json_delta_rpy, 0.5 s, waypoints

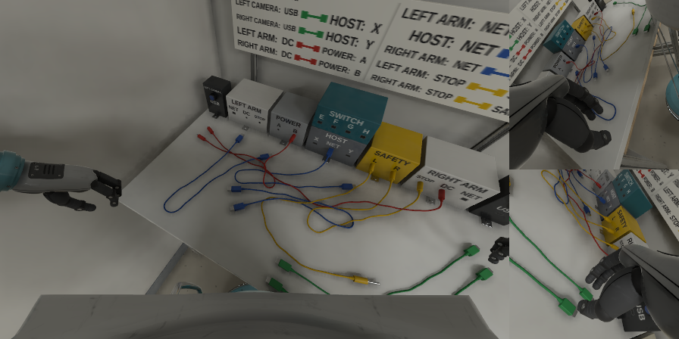R 196 -543 77, 5 -7 -100, 89 45 1, 28, tips 15 25 124, 24 69 126, 7 68 125. L 311 330 152, 0 0 -100, -42 91 0, 28, tips 15 -25 124, 24 -68 126, 6 -68 125. Base. Head 0 55. Camera 125 0 547, 57 0 -82, 0 -100 0

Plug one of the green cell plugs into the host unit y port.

{"right": {"position": {"x": -6.0, "y": -5.6, "z": -7.3}, "rotation": {"roll": -0.3, "pitch": 0.4, "yaw": -0.5}, "thumb": {"thumb_x": 0.4, "thumb_y": 0.0, "thumb_z": 0.0}, "index": {"index_x": 0.0, "index_y": -1.0, "index_z": -1.0}, "middle": {"middle_x": 0.0, "middle_y": 1.0, "middle_z": 0.0}}, "left": {"position": {"x": 0.1, "y": 0.3, "z": 0.0}, "thumb": {"thumb_x": -0.2, "thumb_y": -0.1, "thumb_z": 0.0}, "index": {"index_x": -0.2, "index_y": -0.1, "index_z": -0.8}, "middle": {"middle_x": 0.8, "middle_y": -0.1, "middle_z": -0.1}}, "base": {"forward": 0.1, "left": 0.0, "turn_left": 0.0}}
